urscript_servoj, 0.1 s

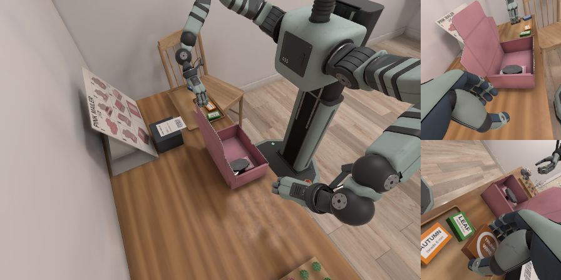R joints 129 32 19 102 -1 -40 -105, 458 -169 897, -1 0 -100, -10 100 0, 49, tips 12 8 105, 18 69 105, 3 69 105, -11 69 102. L joints 147 60 7 83 27 -66 -93, 431 391 972, -33 -27 -91, -63 78 0, 31, tips 13 -18 104, 18 -60 105, 3 -61 105, -10 -62 102. Torso joints 704. Base. Camera 724 565 1528, -24 -60 -76, -90 43 -6
servoj([2.2518, 0.5620, 0.3270, 1.7797, -0.0160, -0.6940, -1.8302]) # right
rq_move(100) # right
set_thumb([0.012, 0.008, 0.105]) # right
set_index([0.018, 0.069, 0.105]) # right
set_middle([0.003, 0.069, 0.105]) # right
set_ring([-0.011, 0.069, 0.102]) # right
servoj([2.5741, 1.0387, 0.1268, 1.4454, 0.4761, -1.1558, -1.6258]) # left
rq_move(158) # left
set_thumb([0.013, -0.018, 0.104]) # left
set_index([0.018, -0.060, 0.105]) # left
set_middle([0.003, -0.061, 0.105]) # left
set_ring([-0.010, -0.062, 0.102]) # left
set_torso([0.704])
set_base([0.000, 0.000, 0.0000])

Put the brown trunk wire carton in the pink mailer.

servoj([2.2409, 0.4910, 0.4180, 1.8398, -0.0140, -0.5808, -1.7077]) # right
rq_move(147) # right
set_thumb([0.013, 0.025, 0.103]) # right
set_index([0.017, 0.058, 0.104]) # right
set_middle([0.003, 0.063, 0.104]) # right
set_ring([-0.010, 0.066, 0.102]) # right
servoj([2.5729, 1.0389, 0.1273, 1.4447, 0.4755, -1.1560, -1.6257]) # left
rq_move(157) # left
set_thumb([0.013, -0.017, 0.104]) # left
set_index([0.018, -0.061, 0.105]) # left
set_base([0.000, 0.000, -0.0001])
